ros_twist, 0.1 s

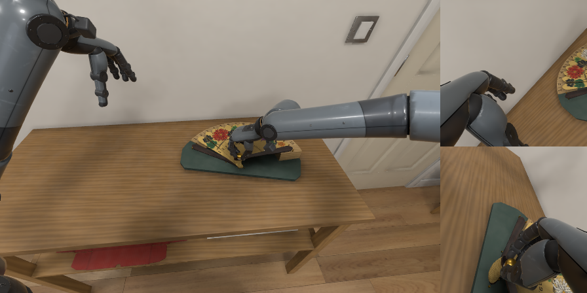R 586 8 79, 3 -1 -100, 33 94 0, 10, tips 21 34 124, 25 62 124, 6 60 123, -13 40 67. L 516 319 345, 0 0 -100, -100 0 0, 96, tips 17 13 122, 29 -106 123, 6 -107 125, -18 -107 121. Base. Head 8 45. Camera 130 12 574, 70 10 -71, 14 -99 0

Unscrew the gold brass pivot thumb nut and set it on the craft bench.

right_twist: {linear: {x: 0.000, y: 0.000, z: 0.000}, angular: {x: 0.05, y: -0.03, z: 1.06}}
right_gripper: {position: 0.000}
right_thumb: {thumb_x: 0.000, thumb_y: 0.000, thumb_z: 0.000}
right_index: {index_x: 0.000, index_y: 0.000, index_z: 0.000}
right_middle: {middle_x: 0.000, middle_y: 0.000, middle_z: 0.000}
right_ring: {ring_x: 0.000, ring_y: 0.000, ring_z: 0.000}
left_twist: {linear: {x: 0.000, y: 0.000, z: 0.000}, angular: {x: 0.00, y: 0.00, z: 0.00}}
left_gripper: {position: 0.096}
left_thumb: {thumb_x: 0.000, thumb_y: 0.000, thumb_z: 0.000}
left_index: {index_x: 0.000, index_y: 0.000, index_z: 0.000}
left_middle: {middle_x: 0.000, middle_y: 0.000, middle_z: 0.000}
left_ring: {ring_x: 0.000, ring_y: 0.000, ring_z: 0.000}
cmd_vel: {linear: {x: 0.000, y: 0.000}, angular: {z: 0.00}}
head: {pan: 0.00, tilt: 0.00}
